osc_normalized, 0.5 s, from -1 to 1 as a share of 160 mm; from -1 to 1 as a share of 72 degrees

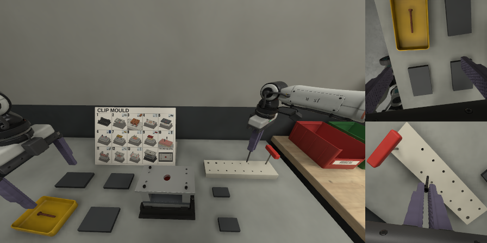R 569 -318 143, 1 -1 -100, -57 82 -1, 9. L 395 397 177, 0 0 -100, 100 -4 0, 128. Base. Camera 160 -1 527, 86 -1 -51, -1 -100 0

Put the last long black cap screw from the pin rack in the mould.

[-0.176, 0.450, 0.214, -0.001, 0.001, 0.681, 0.99, 0.000, 0.000, 0.000, 0.000, 0.000, 0.000, -1.00, 0.000, 0.000, 0.000]
